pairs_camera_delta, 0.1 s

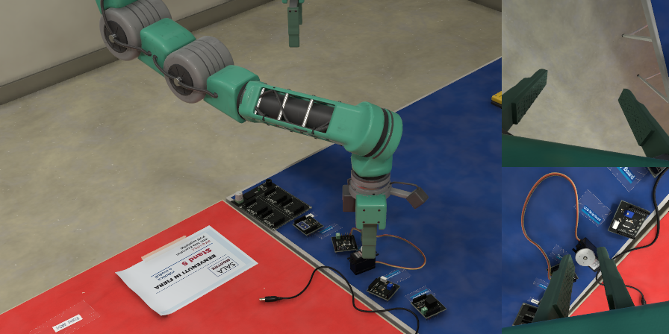R 204 143 1457, 5 82 57, -7 57 -82, 32. L 100 -307 1868, 6 82 57, -10 57 -81, 104. Base. Camera 1748, -6 -82 -57

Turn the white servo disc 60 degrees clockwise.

R: position x=+0 y=+3 z=+2 rotation rx=-0.1 ry=+0.0 rz=-0.1
